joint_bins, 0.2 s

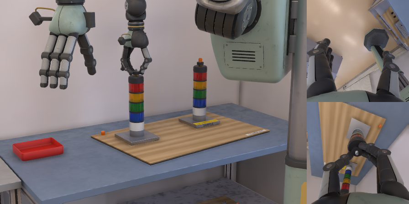R joints 117 45 -123 96 -76 18 145, 552 -313 271, -1 -1 -100, 99 -13 -1, 18, tips 0 -20 144, 23 12 146, 0 16 147, -23 79 145. L joints 14 130 -6 127 -72 36 -144, 338 447 405, 0 0 -100, 0 -100 0, 126, tips 0 76 145, 23 -74 147, 0 -74 147, -23 -74 147. Torso joints 797. Base. Camera -246 1357 608, 39 -89 -24, -92 -40 0

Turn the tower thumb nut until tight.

125 128 132 128 126 126 164 39 128 126 128 128 130 128 128 130 128 128 129 128 128 128 128 128 128 128 128 255 128 128 128 128 128 128 128 128 128 128 128 128 128 128 128 128
